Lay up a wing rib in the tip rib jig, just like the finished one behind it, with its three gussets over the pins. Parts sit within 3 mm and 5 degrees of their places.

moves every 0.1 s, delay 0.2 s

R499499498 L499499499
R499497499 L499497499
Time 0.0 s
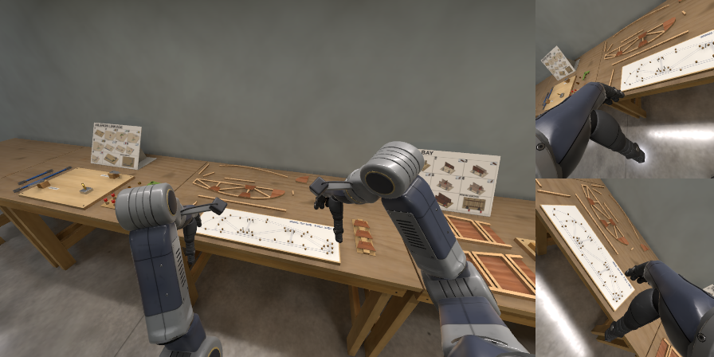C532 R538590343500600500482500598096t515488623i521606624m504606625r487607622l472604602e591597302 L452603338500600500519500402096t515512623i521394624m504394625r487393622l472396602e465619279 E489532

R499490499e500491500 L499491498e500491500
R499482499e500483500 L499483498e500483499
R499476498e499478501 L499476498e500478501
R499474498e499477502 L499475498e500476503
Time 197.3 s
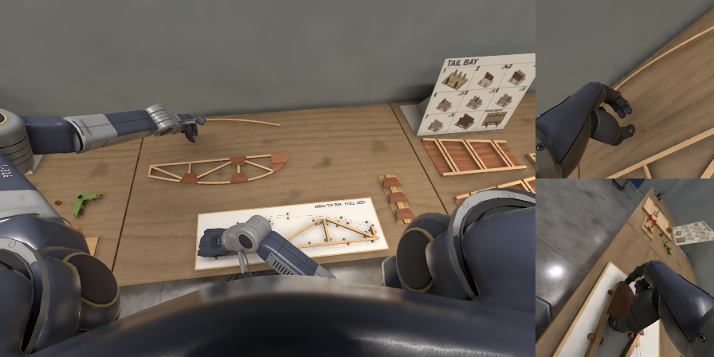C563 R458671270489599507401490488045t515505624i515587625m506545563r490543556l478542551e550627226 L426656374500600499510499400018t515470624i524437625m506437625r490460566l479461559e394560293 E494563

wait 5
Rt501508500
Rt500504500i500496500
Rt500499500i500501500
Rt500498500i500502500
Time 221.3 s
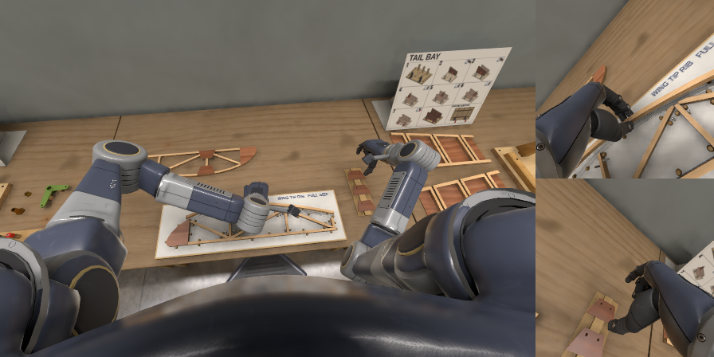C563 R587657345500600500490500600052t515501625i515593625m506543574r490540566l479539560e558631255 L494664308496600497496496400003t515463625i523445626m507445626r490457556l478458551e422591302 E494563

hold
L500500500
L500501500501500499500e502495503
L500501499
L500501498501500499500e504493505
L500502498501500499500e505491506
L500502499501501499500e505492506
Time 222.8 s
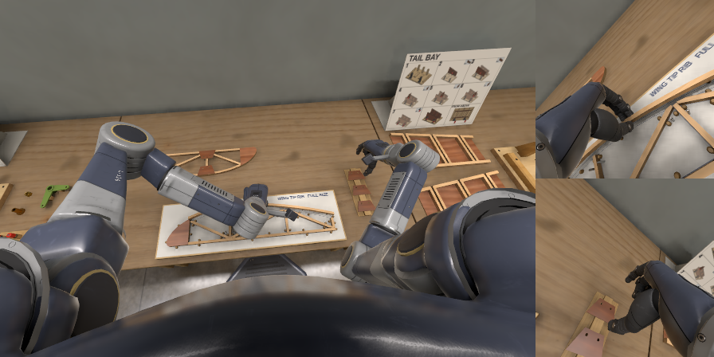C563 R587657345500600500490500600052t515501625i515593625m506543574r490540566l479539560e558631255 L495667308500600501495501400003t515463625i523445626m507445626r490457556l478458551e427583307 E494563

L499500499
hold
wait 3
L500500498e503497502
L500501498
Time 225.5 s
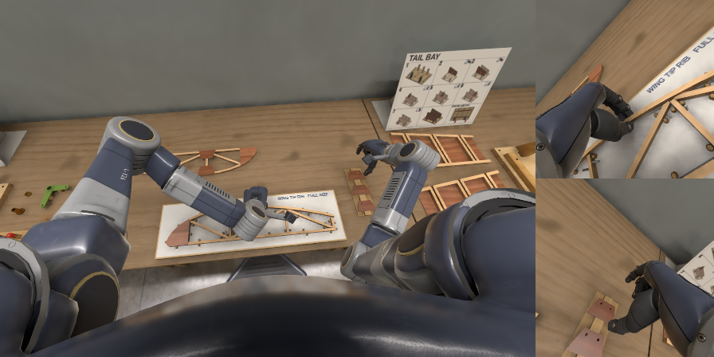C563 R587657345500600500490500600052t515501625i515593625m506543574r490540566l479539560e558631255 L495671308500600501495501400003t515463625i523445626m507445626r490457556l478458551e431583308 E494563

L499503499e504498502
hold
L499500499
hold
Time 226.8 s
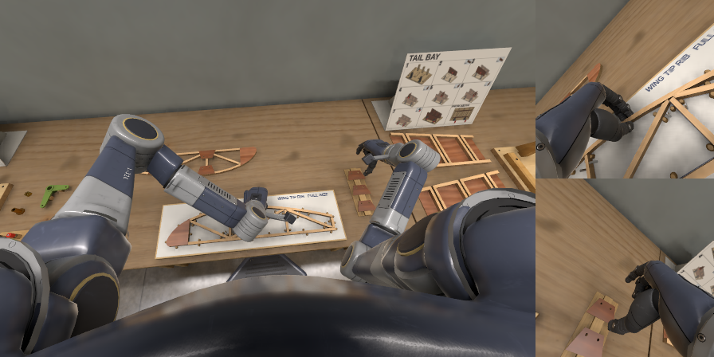C563 R587657345500600500490500600052t515501625i515593625m506543574r490540566l479539560e558631255 L494672308500600501495501400004t515464625i524444626m506445626r490457556l478458551e432582309 E494563

Lt500504500i500496500m500496500
Lt500507500i500493500m500493500r500501502l500501501
Lt500508500r500503503l501503503
Li500497500r500502506l500501504
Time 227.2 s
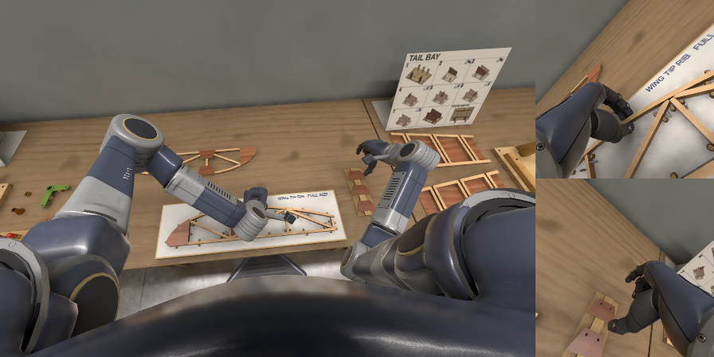C563 R587657345500600500490500600052t515501625i515593625m506543574r490540566l479539560e558631255 L494672308500600501495501400012t515467625i524439626m507440626r490458556l478458551e432582309 E494563

Lt501505500r500501504l500501503
Lm500500499r500500503l500499504
Lr500500502l501501504
Lr500500502l501501504
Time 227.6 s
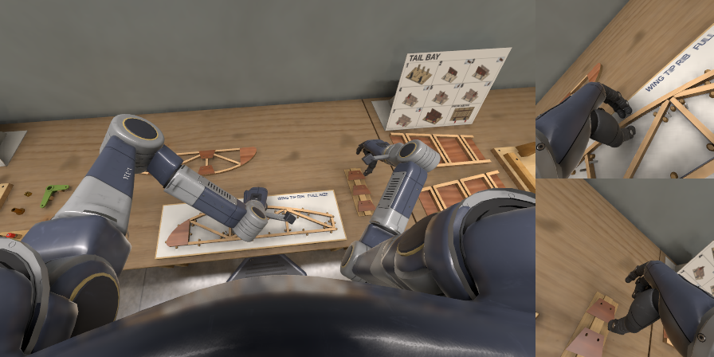C563 R587657345500600500490500600052t515501625i515593625m506543574r490540566l479539560e558631255 L494672308500600501495501400022t515473624i524436626m507436626r490460562l478460556e432582309 E494563

Lt500500499r500500502
Lt500498500r500500503
Lt500495499i500502499m500501500r500500501
L500495499t500491498i500504498m500503499r500499498l500500498
L500487498t501490498i499505499m499504499r500500497
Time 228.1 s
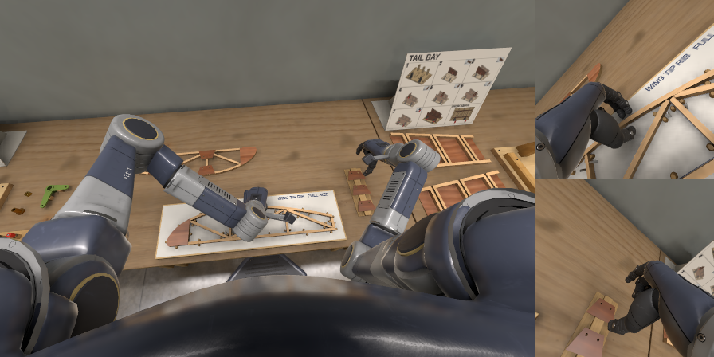C563 R587657345500600500490500600052t515501625i515593625m506543574r490540566l479539560e558631255 L494672308500600501495501400019t515471624i523437626m507437625r490460566l479461560e432582309 E494563

L497477498i499503499r500500497l501500497
L492467499t499505502i500496501m500497501r500500502l500500502
L481467500i501495501r500500502l500500502
L468476501500499500500
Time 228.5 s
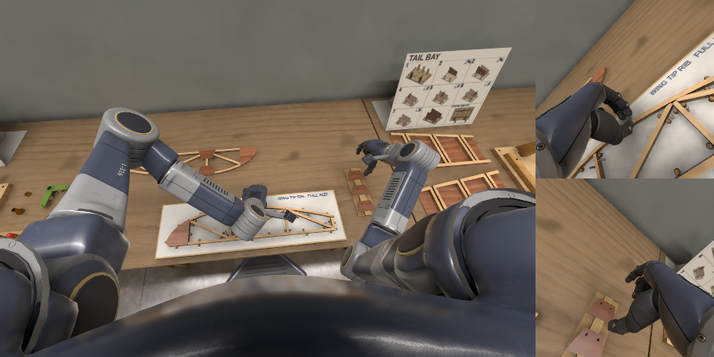C563 R587657345500600500490500600052t515501625i515593625m506543574r490540566l479539560e558631255 L493662307500600501495501400009t516464623i523440624m506440624r491460563l479461557e429576310 E494563

L458486501500498500500r500500502e460478490
L455492501500498500500e463474489
R499499499 L454494502500498500500e489449499
L464495503499498501500e509445505
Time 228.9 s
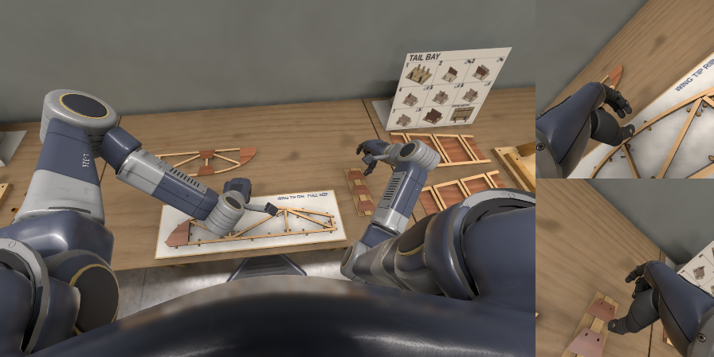C563 R587656345500600500490500600052t515501625i515593625m506543574r490540566l479539560e558631255 L477655308500600501497501400018t515470624i524436625m506436625r491460566l479461559e414564307 E494563

L483496502
hold
hold
hold
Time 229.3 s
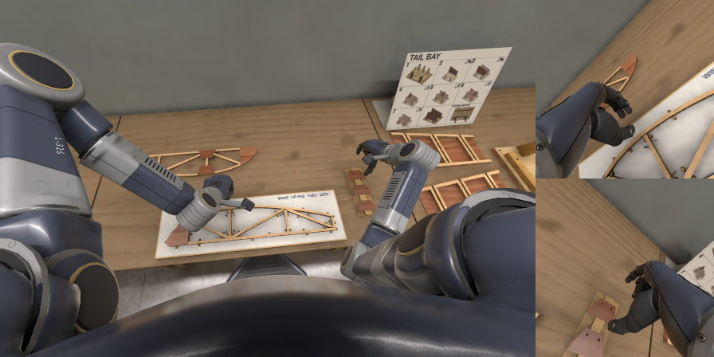C563 R587656345500600500490500600052t515501625i515593625m506543574r490540566l479539560e558631255 L467653309499600500499500400018t515470624i524436625m506436625r491460566l479461559e415550308 E494563

hold
hold
Rt500497500i500504500
Rt500492500i500509500
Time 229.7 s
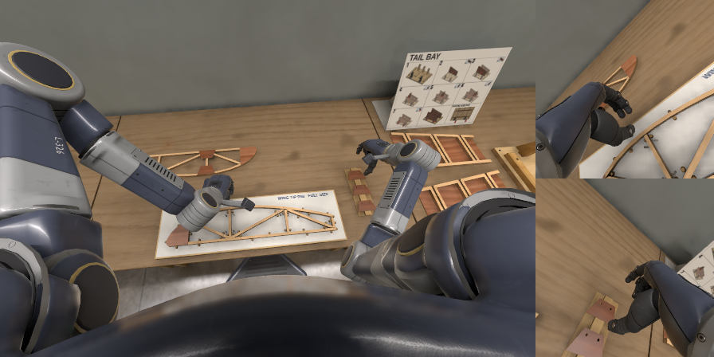C563 R587656345500600500490500600052t515501625i515593625m506543574r490540566l479539560e558631255 L467653309499600500499500400018t515470624i524436625m506436625r491460566l479461559e416550308 E494563

Rt501489499i501511499
Rt501491498i501508498
hold
hold
hold
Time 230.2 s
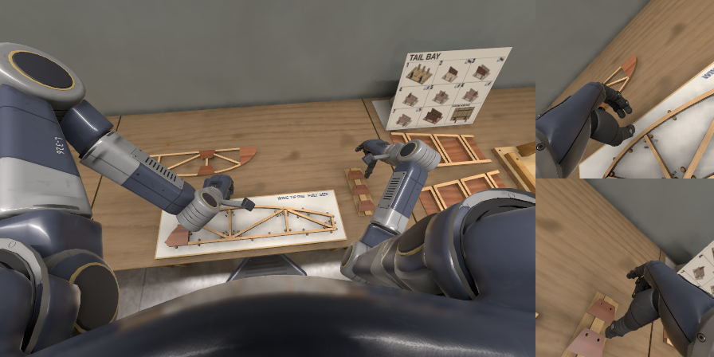C563 R587656345500600500490500600069t515490623i515604624m506543574r490540566l479539560e558631255 L467653309499600500499500400018t515470624i524436625m506436625r491460566l479461559e416550308 E494563

Ri500503499
hold
hold
hold
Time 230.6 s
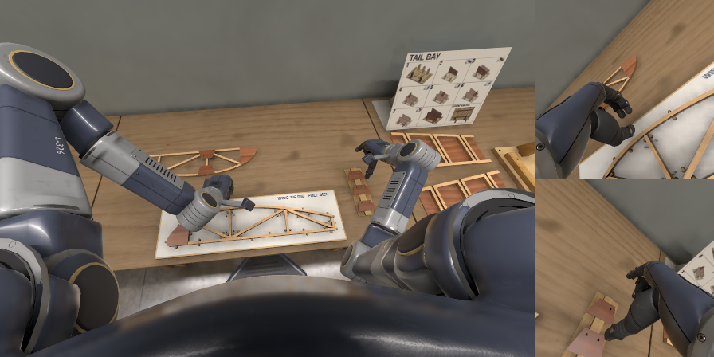C563 R587656345500600500490500600070t515488623i515604624m506543574r490540566l479539560e558631255 L467653309499600500499500400018t515470624i524436625m506436625r491460566l479461559e416550308 E494563

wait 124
Rt500501501i500499500 L498500499
R500502498t500515502i500491502 L492499502500497500500
R500505498t500517499i500488501 L484497506501494500500
R502508496i500491500 L472496512501490500500e467498482
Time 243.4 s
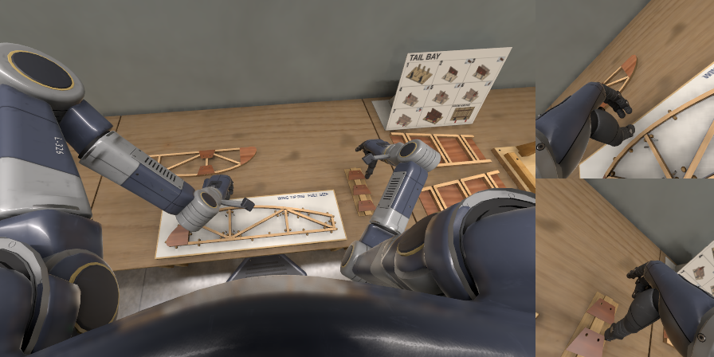C563 R587657345500600500490500600064t515492624i515599626m506543574r490540566l479539560e558631255 L466653310499600500501500400018t515470624i524436625m506436625r491460566l479461559e415549308 E494563

R503510495t500508492i500495498e497498497 L462495518500487500500e449504469
R502511495t500510485i499492488 L456495520500485500500e446506461
R502512496t500509486i500489483 L454495520500484500500e454506459
R501513496i501492485e497501497 L454495520500484500500
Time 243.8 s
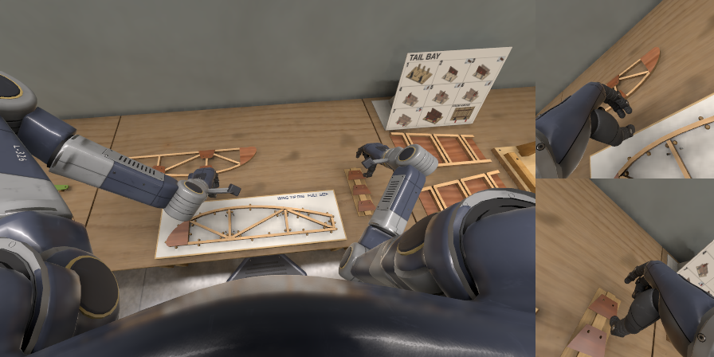C563 R589662343500600500490500600039t516511616i515586623m506543574r490540566l479539560e557631254 L451652317499600500519500402018t515470624i524436625m506436625r491460566l479461559e396551296 E494563

R501512497 L455493521501484500500e479489474
R502513498500501500500t500502499i500500501 L457492521501484500500e480497473
R501515498t501500500i500500499 L457493519500484500500
R500514499 L457492519500484500500
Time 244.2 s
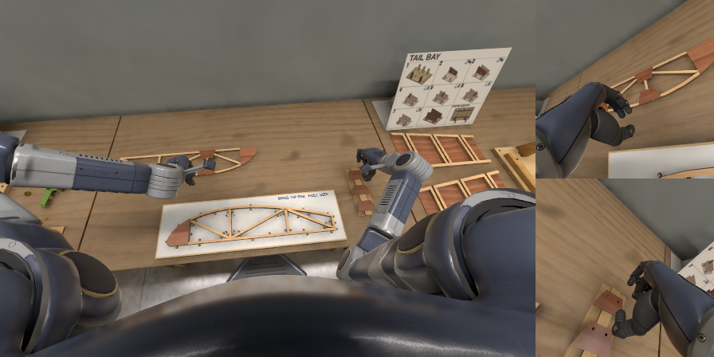C563 R589667343500600500491500600030t516516607i516578609m506543574r490540566l479539560e555631252 L431649327499600500543500410018t515470624i524436625m506436625r491460566l479461559e385548282 E494563

R500513499t500499500 L457492520500484500500
R501510499 L457493520500484500500
R500507498 L458495519501484500500
R500504498 L458495519501484501500e498500497
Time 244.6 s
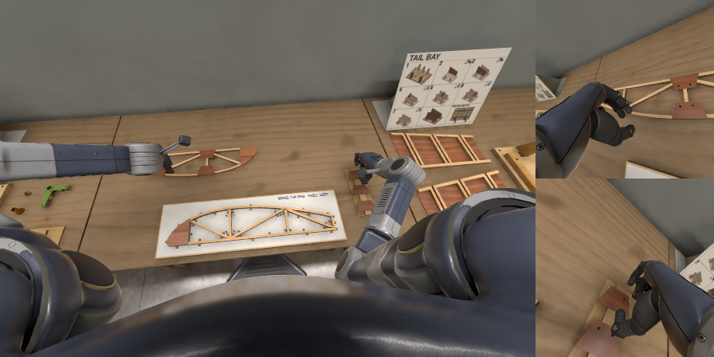C563 R589673342500600500491500600030t516516607i516578607m506543574r490540566l479539560e555631252 L412646336500600500564500423018t515470624i524436625m506436625r491460566l479461559e382544277 E494563

L457495520500485501500
L457494521500485500500e497508498
L459492520500485500500e496514496
Re502501502 L467494514500488500500
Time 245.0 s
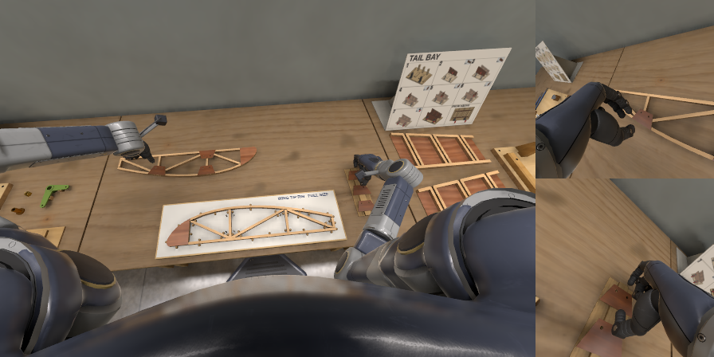C563 R589675342500600500491500600030t516516607i516578607m506543574r490540566l479539560e554631251 L392644346500600500580500440018t515470624i524436625m506436625r491460566l479461559e381545276 E494563

Re502499502 L478497509501493500500
Re501495501 L489497504501497501500
hold
R501500499 L501499499
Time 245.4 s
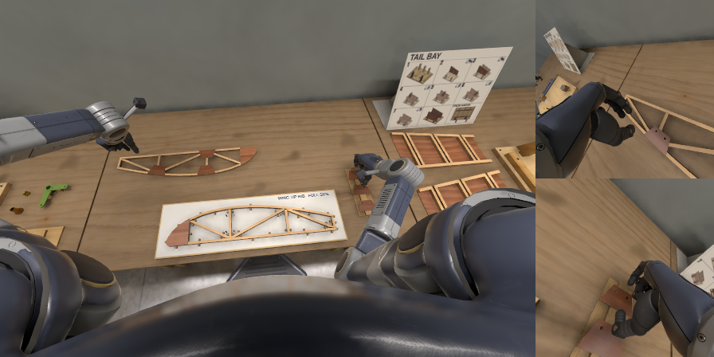C563 R589674342500600500491500600030t516516607i516578607m506543574r490540566l479539560e555631251 L382642350500600500587500451018t515470624i524436625m506436625r491460566l479461559e381547275 E494563

hold
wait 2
L501499499
L502499499
hold
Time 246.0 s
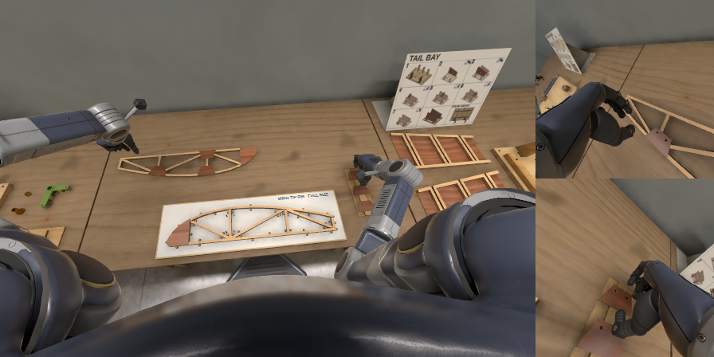C563 R590675342500600500491500600030t516516607i516578607m506543574r490540566l479539560e555631251 L382643351500600500587500451018t515470624i524436625m506436625r491460566l479461559e381548276 E494563

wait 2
R500500499
R500501499
R500503499
R500504499
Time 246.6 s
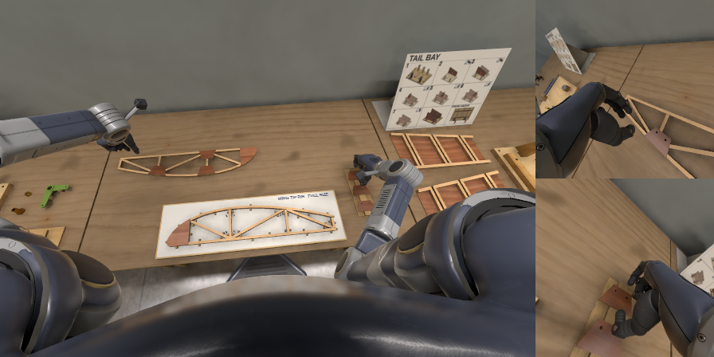C563 R589675342500600500491500600030t516516607i516578607m506543574r490540566l479539560e554631251 L382643351500600500587500450018t515470624i524436625m506436625r491460566l479461559e381548276 E494563

R501504499500499500500
R501504499
R501503499500500500500
R501503499
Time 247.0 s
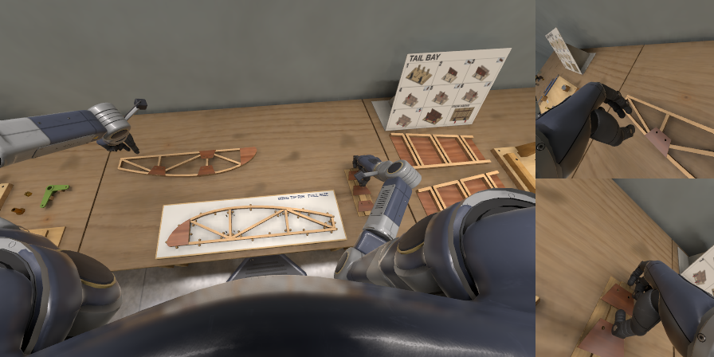C563 R589677342500600500490500600030t516516607i516578607m506543574r490540566l479539560e555631251 L382643351500600500587500450018t515470624i524436625m506436625r491460566l479461559e381548276 E494563

hold
hold
hold
hold
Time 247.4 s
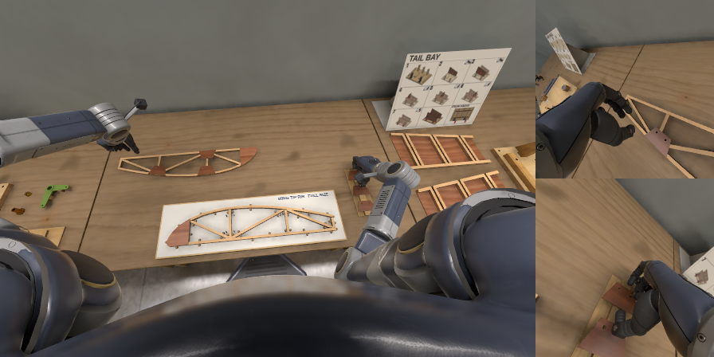C563 R590678342500600500490500600030t516516607i516578607m506543574r490540566l479539560e555631251 L382643351500600500587500450018t515470624i524436625m506436625r491460566l479461559e381548276 E494563

hold
R500501499
hold
R500502499
hold
R501501499
R501501499
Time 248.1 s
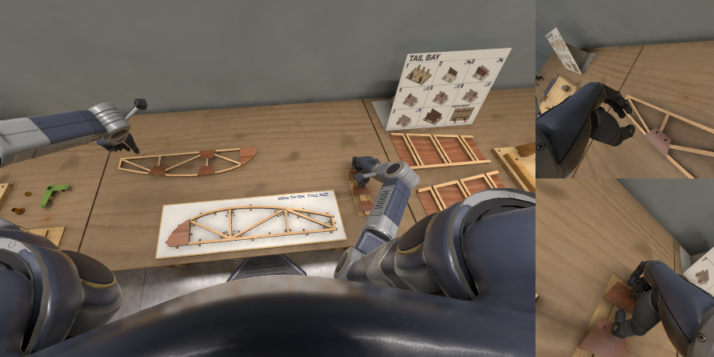C563 R590678342500600500490500600030t516516607i516578607m506543574r490540566l479539560e555631251 L382643351500600500587500450018t515470624i524436625m506436625r491460566l479461559e381548276 E494563

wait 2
R501501499t501505499i501495500
hold
Ri500495500
Rt500503500i500495500
hold
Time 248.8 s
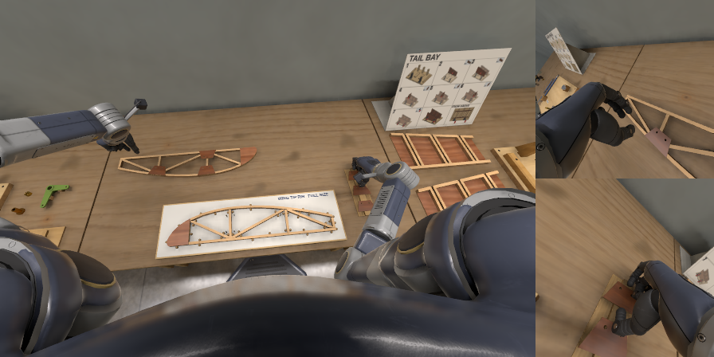C563 R590679342500600500490500600024t517520606i517574607m506543574r490540566l479539560e555631251 L382643351500600500587500450018t515470624i524436625m506436625r491460566l479461559e381548276 E494563

Rt500502501i500496501
Rt500499500i500499500l500500499
Rt500502499i501497499m500500497r500500497l500500497
Rl501500497
Rt500504499i500496499m500500497r500500497
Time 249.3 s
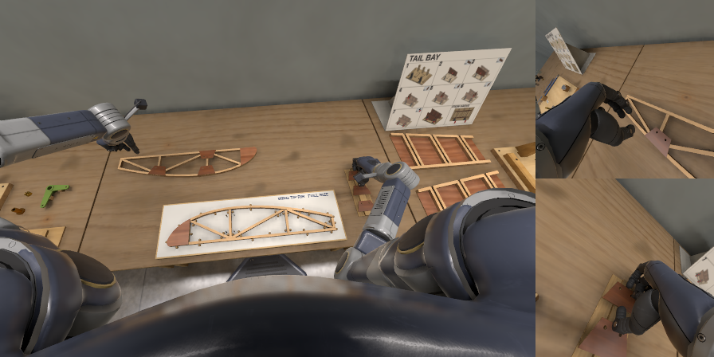C563 R590679342500600500491500600022t517520607i517571608m506543574r490540566l479539559e555631251 L382643351500600500587500450018t515470624i524436625m506436625r491460566l479461559e381548276 E494563

R500501499i500495499m500500497r500500497l501501498
Rm500500497l500500498
Rm500500497r500500497l500500498
Rm500500497r500501497l500500498
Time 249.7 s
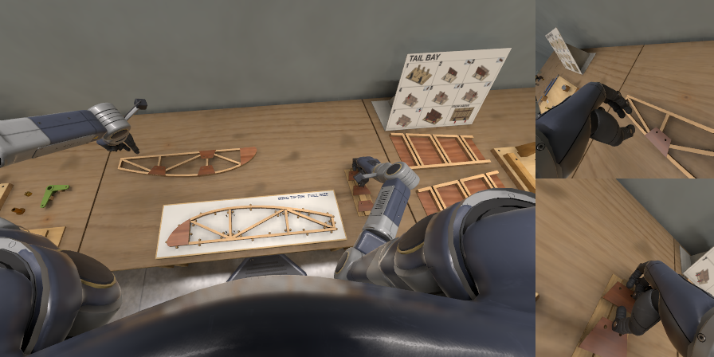C563 R590679342500600500491500600021t517521607i517571607m506543569r490540561l479540556e554631251 L382643351500600500587500450018t515470624i524436625m506436625r491460566l479461559e381548276 E494563

hold
hold
R500499499m500501499r500501499l500501499
R500497499
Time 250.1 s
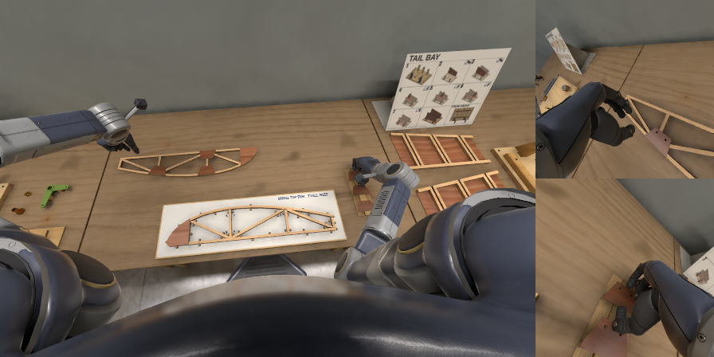C563 R590679342500600500491500600021t517521607i517571607m506543566r490541558l479540553e554631251 L382643351500600500587500450018t515470624i524436625m506436625r491460566l479461559e381548276 E494563

R500495499
R501493499
R501491499
R501489500
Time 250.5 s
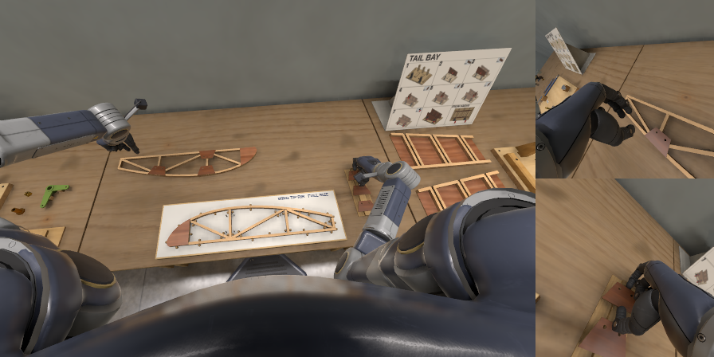C563 R589677342500600500490500600022t517521607i517571608m506544565r490542558l479541553e554631251 L382643351500600500587500450018t515470624i524436625m506436625r491460566l479461559e381548276 E494563

R501489500
R501489500
R501489500
R500490500
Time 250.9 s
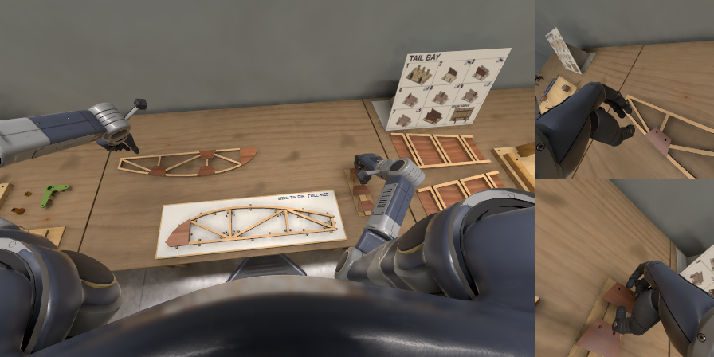C563 R590672342500600500490500600022t517521607i517571608m506544565r490542558l479541553e555631252 L382643351500600500587500450018t515470624i524436625m506436625r491460566l479461559e381548276 E494563

R500493499
hold
hold
hold
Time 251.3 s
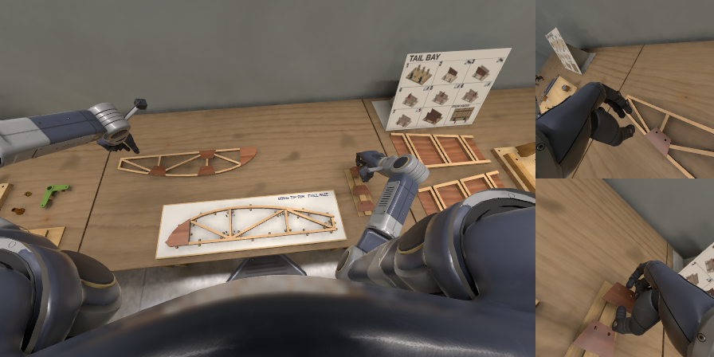C563 R590669342500600500490500600022t517521607i517571608m506544565r490542558l479541553e555631252 L382643351500600500587500450018t515470624i524436625m506436625r491460566l479461559e381548276 E494563

R499499499500498500500
R497498498500496500500
R493496496500492500500
R490494495500489500500
R488493494500486501500
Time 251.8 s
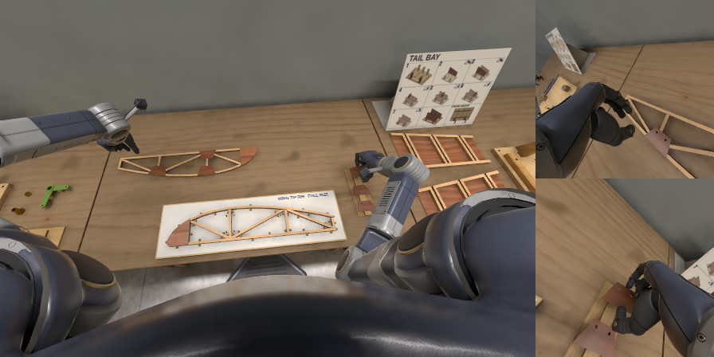C563 R588669342501600500484500599022t517521607i517571608m506544565r490542558l479541553e555631252 L382643351500600500587500450018t515470624i524436625m506436625r491460566l479461559e381548276 E494563

R486493494500484501500
R486494494500483500500
R486494495500483500500
R486494495500483501500
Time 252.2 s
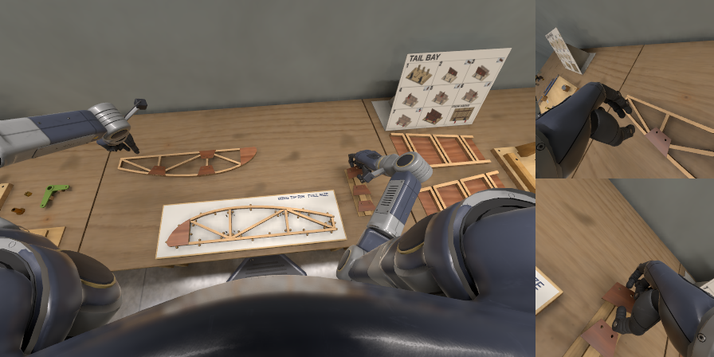C563 R582666339500600500461500592022t517521607i517571608m506544565r490542558l479541553e556631253 L382643351500600500587500450018t515470624i524436625m506436625r491460566l479461559e381548276 E494563

R485494494500483501500
R485496493500483500500
R486497492500483500500
R486498492499483500500
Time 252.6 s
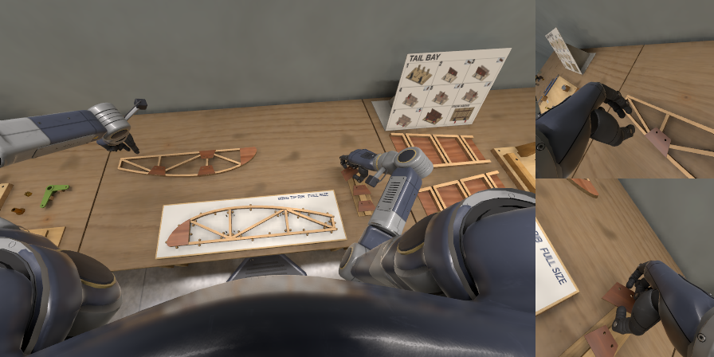C563 R575664337500600500439500579022t517521607i517571608m506544565r490542558l479541553e558631254 L382643351500600500587500450018t515470624i524436625m506436625r491460566l479461559e381548276 E494563

R486499492499484500500
R487500492500484501500
R488500491500483501500
R488500491500483500500
